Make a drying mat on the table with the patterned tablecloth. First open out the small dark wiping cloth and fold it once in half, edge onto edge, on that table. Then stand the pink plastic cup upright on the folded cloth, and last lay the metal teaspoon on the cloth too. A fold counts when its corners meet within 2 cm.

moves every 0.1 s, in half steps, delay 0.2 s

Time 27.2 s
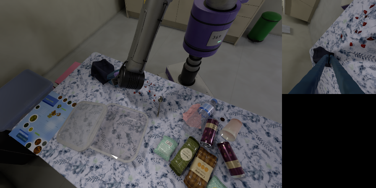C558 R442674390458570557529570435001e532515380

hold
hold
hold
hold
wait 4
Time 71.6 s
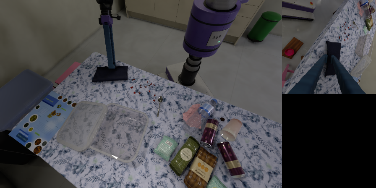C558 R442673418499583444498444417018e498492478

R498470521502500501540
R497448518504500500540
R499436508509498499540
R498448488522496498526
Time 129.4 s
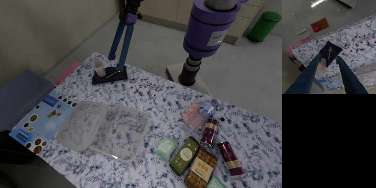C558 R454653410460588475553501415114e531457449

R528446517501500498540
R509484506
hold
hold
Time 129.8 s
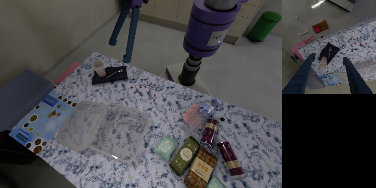C558 R460640414460588475553500415170e542447454

hold
hold
hold
hold
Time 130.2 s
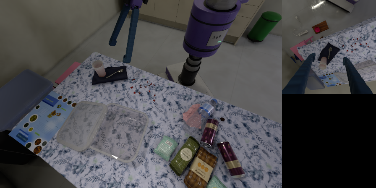C558 R460641414460588475553500415170e542447454

hold
hold
hold
hold
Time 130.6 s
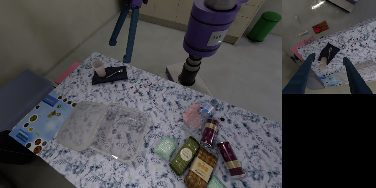C558 R460641414460588475553500415170e542447454

hold
hold
hold
hold
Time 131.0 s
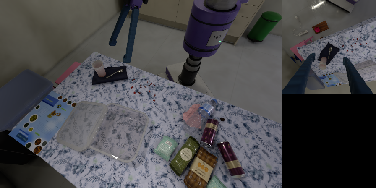C558 R460641414460588475553500415170e542447454

done
